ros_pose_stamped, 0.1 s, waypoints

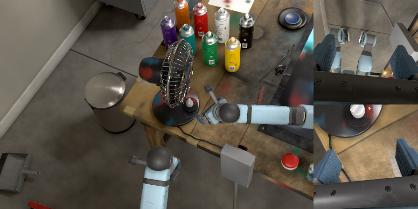R 627 -426 106, 62 -22 -75, -32 -95 0, 94. L 587 -59 292, 0 0 -100, 0 -100 0, 94. Camera 244 227 1525, 36 -36 -86, -86 -49 -15
right_pose: {position: {x: 0.6272, y: -0.4263, z: 0.1056}, orientation: {x: 0.924, y: -0.153, z: 0.345, w: 0.060}}
right_gripper: {position: 0.0939}
left_pose: {position: {x: 0.5869, y: -0.0588, z: 0.2920}, orientation: {x: -1.000, y: 0.000, z: 0.000, w: 0.000}}
left_gripper: {position: 0.0940}

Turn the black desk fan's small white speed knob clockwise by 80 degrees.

finished: true
